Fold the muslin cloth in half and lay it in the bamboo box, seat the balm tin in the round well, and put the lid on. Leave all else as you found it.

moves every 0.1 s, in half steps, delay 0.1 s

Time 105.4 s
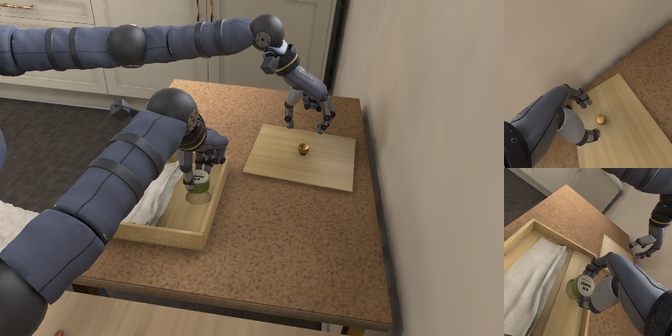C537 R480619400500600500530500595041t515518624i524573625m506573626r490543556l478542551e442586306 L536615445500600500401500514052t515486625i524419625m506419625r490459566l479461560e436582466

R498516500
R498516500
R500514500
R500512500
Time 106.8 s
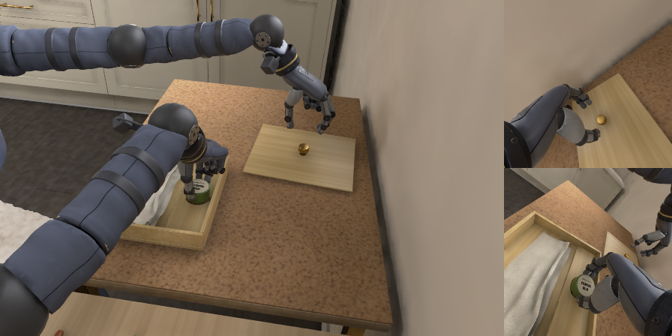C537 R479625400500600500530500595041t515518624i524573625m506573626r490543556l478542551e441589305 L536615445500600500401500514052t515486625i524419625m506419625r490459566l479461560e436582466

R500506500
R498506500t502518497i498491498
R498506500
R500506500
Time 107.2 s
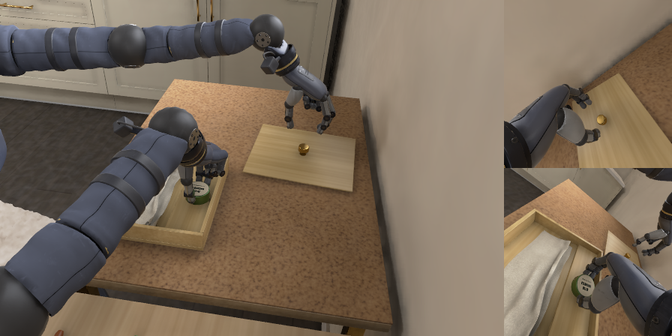C537 R479627400500600500530500595041t515517624i523573625m506573626r490543556l478542551e441590305 L536615445500600500401500514052t515486625i524419625m506419625r490459566l479461560e436582466

R500506500
R498506500
R498504500
R500504500
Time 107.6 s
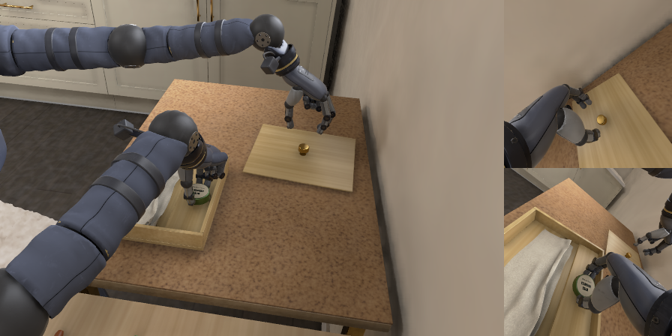C537 R479628400500600500530500595041t515517624i523573625m506573626r490543556l478542551e441591305 L536615445500600500401500514052t515486625i524419625m506419625r490459566l479461560e436582466

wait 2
R500504500t501509499i500496499m500496499
Rt499500500i500500501m500499500e500496500
Rt500499500i500502500m500502500
Rt500498500i500503500m500503500
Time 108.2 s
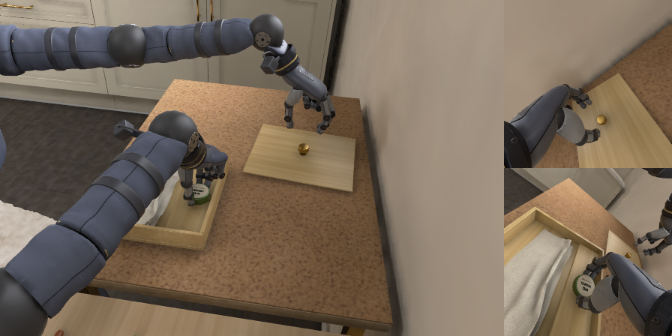C537 R479628400500600500530500595043t515516625i523574626m506573626r490543556l478542551e441590305 L536615444500600500401500514052t515486625i524419625m506419625r490459566l479461560e436582466

Rt500497500i500504500m500504500
Rt500493500i500508500m500509500r500499502l500499501
Rt500490500i500511500m500515500r500497503l501497503
Rt500493500i500510500m500515500r500498506l500499504
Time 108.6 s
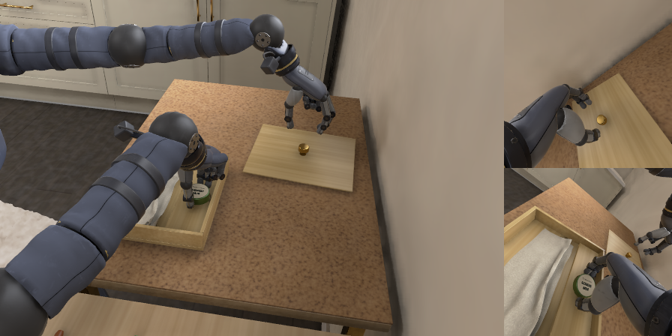C537 R479628400500600500530500595055t515510625i523581626m506580626r490542557l478541551e441590305 L536615445500600500401500514052t515486625i524419625m506419625r490459566l479461560e436582466

Rt500497500i500505500m501511499r500499504l500499503
Rl501499505
Rm500500499r500500502
Rm500495501r500500502l501500504
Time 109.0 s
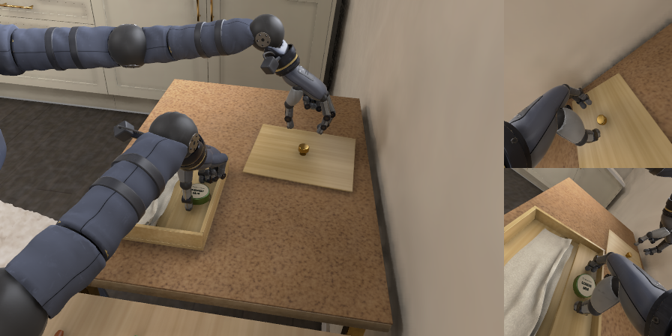C537 R479629400500600500530500595070t515505625i523588626m507594625r490540562l479539557e441590305 L536615445500600500401500514052t515486625i524419625m506419625r490459566l479461560e436582466

R500496500r500500502l500500502
R500494500m500496501r500500502
R498490500m500498500r500500502
R498486500r500500502
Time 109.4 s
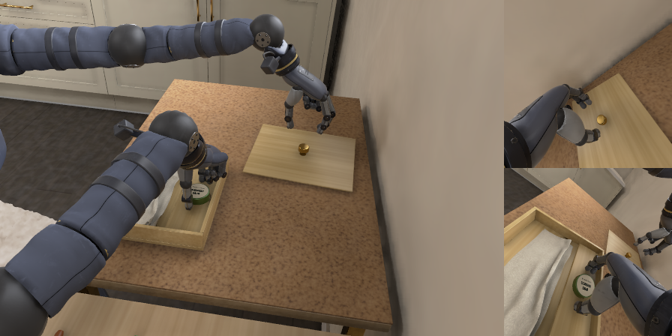C537 R479628400500600500530500595068t515505625i523588626m506588626r490540564l479539559e441590305 L536615445500600500401500514052t515486625i524419625m506419625r490459566l479461560e436582466

R500478500
R500472500
R500468500
R500466500
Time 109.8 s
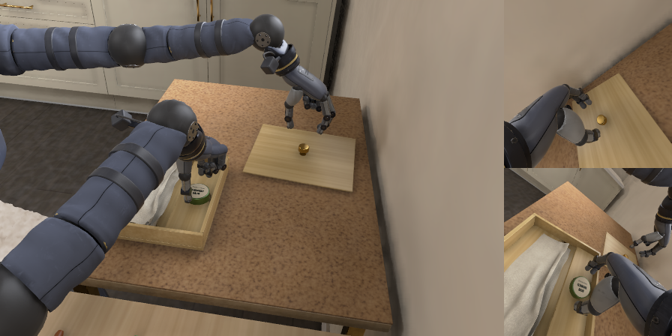C537 R479623400500600500530500595067t515505625i523588626m506588626r490540566l479539560e441588305 L536615445500600500401500514052t515486625i524419625m506419625r490459566l479461560e436582466

R500472500
R500486500
hold
hold
